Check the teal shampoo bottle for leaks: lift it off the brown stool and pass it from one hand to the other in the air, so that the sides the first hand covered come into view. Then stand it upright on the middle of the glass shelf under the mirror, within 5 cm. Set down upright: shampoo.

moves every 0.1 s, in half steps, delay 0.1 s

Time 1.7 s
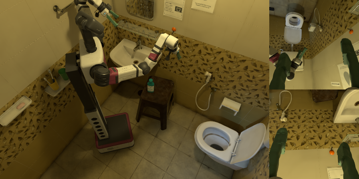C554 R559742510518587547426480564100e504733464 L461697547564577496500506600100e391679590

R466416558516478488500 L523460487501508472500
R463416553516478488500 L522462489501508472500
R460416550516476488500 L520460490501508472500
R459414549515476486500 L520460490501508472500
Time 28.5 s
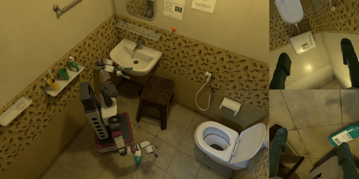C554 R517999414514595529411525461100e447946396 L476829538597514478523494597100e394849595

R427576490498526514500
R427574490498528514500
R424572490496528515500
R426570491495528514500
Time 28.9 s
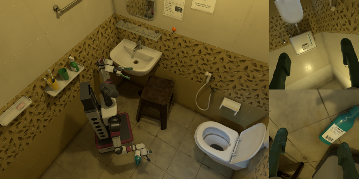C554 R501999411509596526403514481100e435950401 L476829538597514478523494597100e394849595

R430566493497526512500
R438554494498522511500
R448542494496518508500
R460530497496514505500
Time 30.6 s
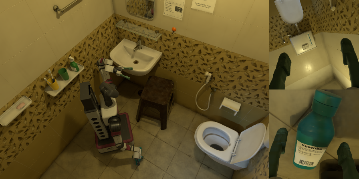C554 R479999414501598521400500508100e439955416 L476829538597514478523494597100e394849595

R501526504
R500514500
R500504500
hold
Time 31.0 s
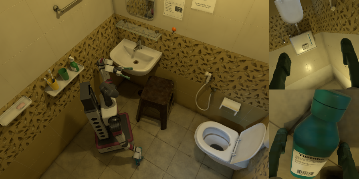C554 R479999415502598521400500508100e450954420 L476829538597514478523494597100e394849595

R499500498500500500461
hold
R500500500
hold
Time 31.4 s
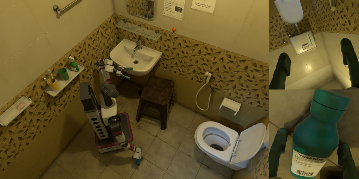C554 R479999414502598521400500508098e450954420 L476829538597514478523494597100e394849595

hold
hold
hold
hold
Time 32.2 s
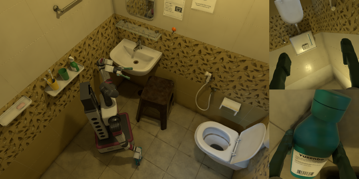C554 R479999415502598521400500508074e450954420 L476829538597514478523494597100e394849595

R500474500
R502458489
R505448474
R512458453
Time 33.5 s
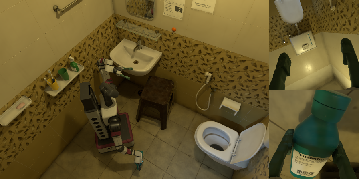C554 R482999400502598521400500508074e440952407 L476829538597514478523494597100e394849595

R498484501e500484500 L500484500e496482498
R500474500e500474500 L500476500e500474500
R500464500e500466500 L500468500e500466500
R500456500e496460498 L498458501e495458496
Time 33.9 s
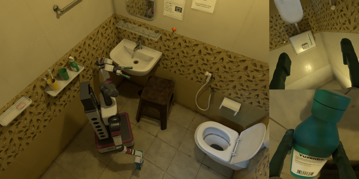C554 R482999400502598521400500508074e440949407 L476826538597514479522493597100e393845594

R500448500e489458496 L498450501e486452488
R500450500e491460494 L500452500e487454490
R502456499e498460497 L500458500e495458496
R500460500e500460500 L500462500500500500500e499460498
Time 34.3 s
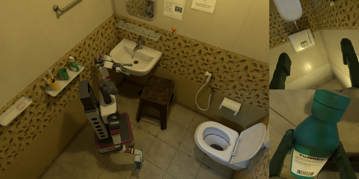C554 R482999400502598520400500508074e438940406 L476816538597514479522493597100e391835593

R500458500e500460500 L500460500e500460500
R500456500e500460500 L498458501e500460500
R500460500e502460499 L498460501e502462503
R500460500e500460500 L500460500e500460500
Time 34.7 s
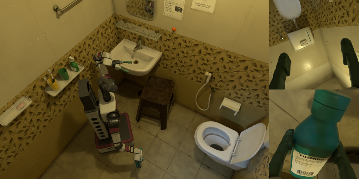C554 R482999400502598521400500508074e438931406 L476807538597514479522493597100e391826592

R501460502e500460500 L500462500e501460502
R500458500e500460500 L500460500e500460500
R500456500e499460498 L500460500e499460498
R500458500e500460500 L500462500e501462502
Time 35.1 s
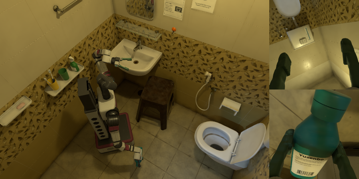C554 R482999400502598521400500508074e438922407 L476798538597514479522493597100e391817592

R500460500e503460500 L498462501e502462503
R500460500e503460500 L498462501e501462502
R500458500e499460498 L500460500e499460498
R502458499e499460498 L500458500e499458498
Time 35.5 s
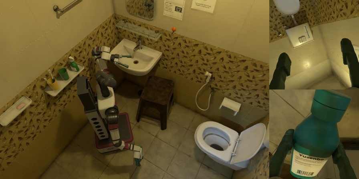C554 R482999400501598521400500508074e438913407 L476789538597514479522493597100e391808593

R500460500e502460499 L498460501e501462502
R500458500e500460500 L500462500e501462502
R500458500e500460500 L500462500e501460502
R500464500e507460502 L498466501e508464507
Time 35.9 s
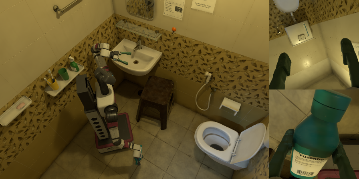C554 R482999400502598521400500508074e438904407 L476780538597514479522493597100e391799593

R500474500e514464505 L498474501e515472514
R500484500e511478504 L501486502e510482507
R500492500
hold
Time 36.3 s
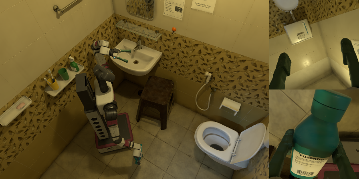C554 R482994400502598521400500508074e440896407 L476774538597514479522493597100e393793595

L497498500
hold
hold
R508492497496496498500 L503500500500502500486
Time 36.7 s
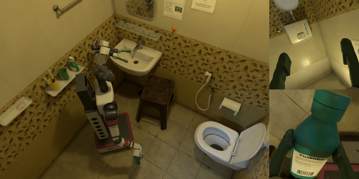C554 R482993400502598521400500508074e440897407 L476774538597514479522493597100e393793594

R517486492491490494500 L506502501
R526476488483482491500 L506504501499504498500
R535468486479478486500 L504504499499506498500
R541462484478478484500 L507504500499506498500
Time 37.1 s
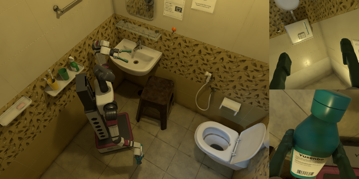C554 R485990398504599513400504499074e438897408 L477775538596513477524493597097e397794597

R544458485477478483500 L509506498499504498500
R546454488478478481500 L509504496499504498500
R547448489478478481500 L508504494500504497500e527508509
R546444488478478481500 L508504494500504497500e524508509
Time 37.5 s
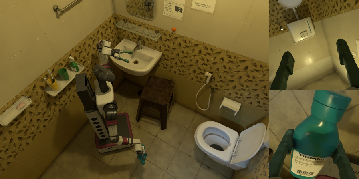C554 R495981395516599497403515480074e434897409 L479776537595512473528494596086e405797600

R547440489478478481500 L509504496499506498500e514506505
R547434492478478481500 L509504496e516506505
R545430496480478480500 L509504496499504498500e523506507
R546426501479478479500 L510504493499506498500e522506506
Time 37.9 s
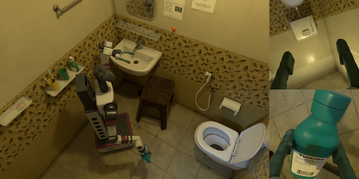C554 R505968392531594484411523461074e431897410 L481777536595511469531494595086e410799602

R546424501477480480500 L508504494500506500500e522508506
R544420499478480481500 L508504494500504500500e536510508
R543416500480478480500 L511502492499504498500e552512508
R544412505477478480500 L513502490499504498500e551512504
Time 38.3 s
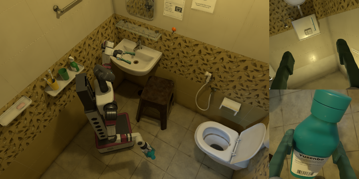C554 R514953392546585476421527445074e429897410 L483778535593510466535494594086e416801603

R544410509477478480500 L510502490499504498500e542510503
R544406512478478481500 L508502491499504498500e536510501
R540406513478478481500 L508502491499504498500e534510499
R541406517480478480500 L508504491500504500500
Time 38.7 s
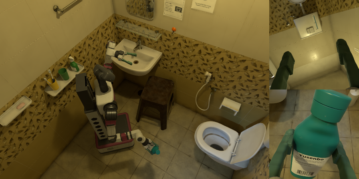C554 R525931393564571471439526426074e429897410 L486778532592508462538495592086e426803604

R544404522480476480500 L510504490500504500500
R542404526481476482500 L513502490499504498500
R537404529484476482500 L512502489499504498500
R535402536485476484500 L509504488499504498500
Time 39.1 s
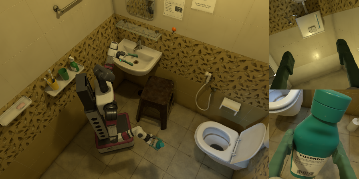C554 R535910398578556474457520412074e434897409 L489779530591508459541495591086e435805603

R537402542487476482500 L509502488
R535404546489474483500 L509502488497502500500
R533408550491474484500 L510502487497504500500
R531410554492474486500 L510502487499504498500
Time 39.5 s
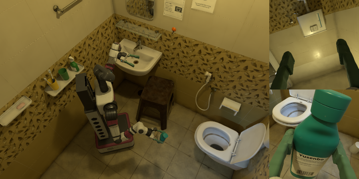C554 R543888407589544485477515404074e443896407 L491780527590506457544496590086e443807602

R531410557495474486500 L510502487
R528412559495472486500 L509502486500504500500
R524414562496472488500 L511502484499504498500
R521414567499472488500 L509502486499502498500
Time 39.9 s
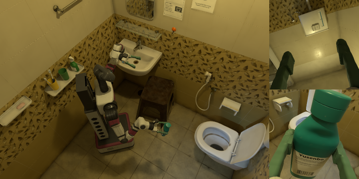C554 R550869419594534502498510401074e457894407 L494780524589506454546496589086e451809599

R516412568499472488500 L508502484499502498500
R511414567498472491500 L511502484499504498500
R508416567500472493500 L509502483
R503414570500472493500 L509502486498502501500
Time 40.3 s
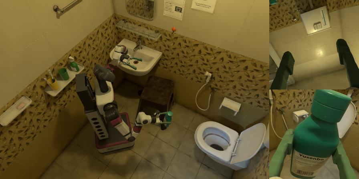C554 R554852432594527519517508402074e473887409 L496781520588504452548496588086e458811595

R499412571500474493500 L508502484497502500500
R493412570500474493500 L508502484499502498500
R489414568498474494500 L508502484499504498500
R484412562499474496500 L509504483
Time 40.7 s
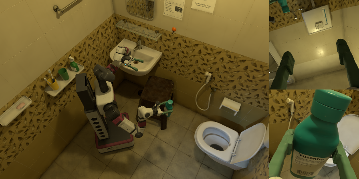C554 R554831450589523540539506408074e490876413 L498782516587503450550497587086e465813590

R479410559500476497500 L508504481499502498500
R474412558499478498500 L507502480499502498500
R469414559498478497500 L507502482
R465414557498478497500 L507502482498502501500
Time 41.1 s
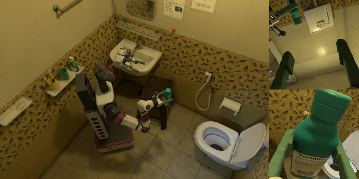C554 R550812464581522555556503417074e503859418 L501783512586502449551498586086e472816585

R461414555499478498500 L507502480497504500500
R457414553502478499500 L507502480
R453416551500480497500 L508500481499502498500
R450418553500478497500 L508500481499502498500
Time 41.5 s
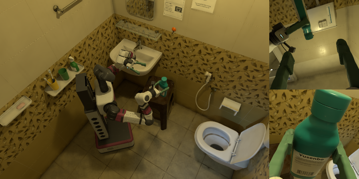C554 R542793476571522568569502427074e511840424 L503783508585501447553499585086e477818579

R450422553500478500500 L507502482498502501500
R458436544502480499500 L504502485498502501500
R465450537500484497500 L502500489
R474462525500488497500 L503502490
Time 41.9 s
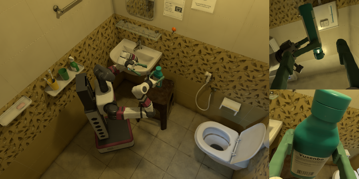C554 R532776488559522578579501439074e513824432 L504784504584501446554500584086e481821573

R481472517502492499500 L502500493499500498500
R490484510
L499500498
hold
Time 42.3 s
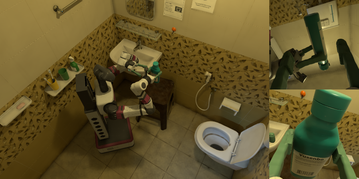C554 R528770492554521581583500445074e513818436 L505784502584500446554500584086e483822571

R499500498500498500500
hold
hold
L515500496500502500500
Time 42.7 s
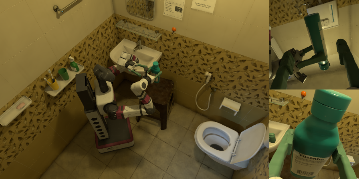C554 R528770492554521582584500445074e513818435 L505784502584500446554500584086e483822571

L533498490501504502500
L551498478503506500500
L563498467
L567500462500502500500
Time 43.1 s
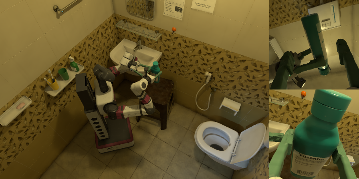C554 R528770492554521582584500445074e513818435 L512784500582501443557499582086e485827566

L563504460500502500484
L550502467
L538498474499498498474
L525498481
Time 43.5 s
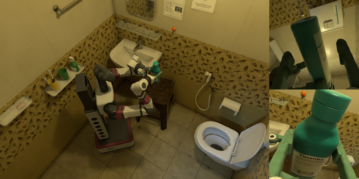C554 R528770492554521582584501445074e513818435 L526784491581502442558499581086e490835552

L516498488
L506498495
L502500499500500500500
hold
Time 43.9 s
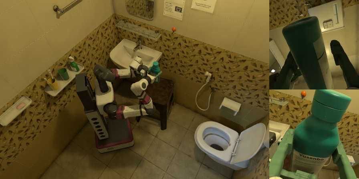C554 R528770492553521582584500445074e513818435 L530784488582501443557499582061e490836547

L497498500500500500469
L497498500
hold
hold
